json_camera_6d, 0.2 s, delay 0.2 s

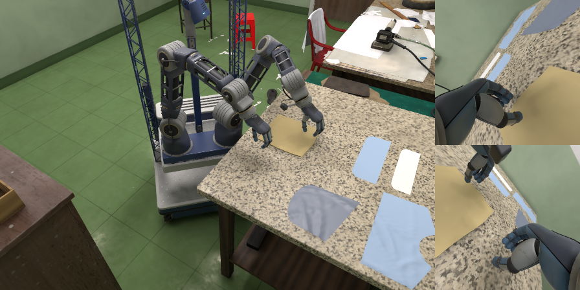R 165 -15 1157, 6 75 66, 79 36 -49, 28, tips 13 19 105, 18 60 105, 3 60 105, -10 60 102. L 372 -55 1230, 4 75 66, -80 -37 48, 28, tips 12 -19 105, 17 -59 106, 4 -60 105, -11 -60 102. Camera 1602, -3 -74 -68
{"right": {"position": [0.165, -0.015, 1.157], "rotation": [0.605, -0.554, 0.573, 0.794, 0.364, -0.486], "gripper": 0.028, "thumb": [0.013, 0.019, 0.105], "index": [0.018, 0.060, 0.105], "middle": [0.003, 0.060, 0.105], "ring": [-0.010, 0.060, 0.102]}, "left": {"position": [0.372, -0.055, 1.230], "rotation": [-0.605, 0.545, -0.581, -0.795, -0.372, 0.479], "gripper": 0.028, "thumb": [0.012, -0.019, 0.105], "index": [0.017, -0.059, 0.106], "middle": [0.004, -0.060, 0.105], "ring": [-0.011, -0.060, 0.102]}}

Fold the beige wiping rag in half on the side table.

{"right": {"position": [0.258, -0.016, 1.161], "rotation": [0.493, -0.598, 0.632, 0.867, 0.277, -0.415], "gripper": 0.028, "thumb": [0.013, 0.019, 0.104], "index": [0.018, 0.060, 0.105], "middle": [0.003, 0.059, 0.105], "ring": [-0.010, 0.060, 0.102]}, "left": {"position": [0.400, -0.080, 1.266], "rotation": [-0.676, 0.507, -0.535, -0.735, -0.408, 0.541], "gripper": 0.028, "thumb": [0.012, -0.019, 0.104], "index": [0.017, -0.059, 0.106], "middle": [0.003, -0.060, 0.106], "ring": [-0.011, -0.060, 0.102]}}
